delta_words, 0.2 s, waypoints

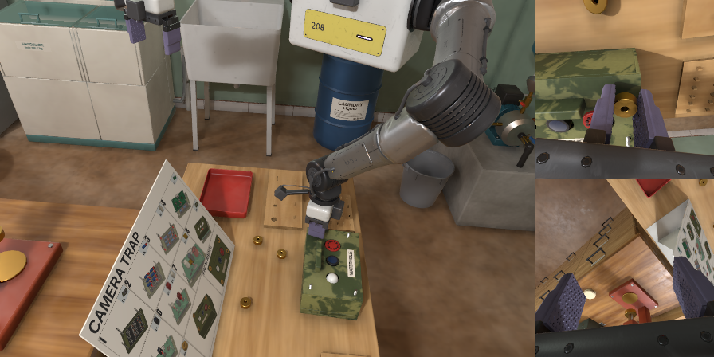R -232 331 872, 0 100 0, 84 0 -55, 94. L 154 710 693, 0 100 0, 36 0 93, 23. Base. Camera 803, 3 63 78, 100 -4 0

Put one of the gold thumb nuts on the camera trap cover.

R right 0 L left 1 cw 9 open 15 B500500500
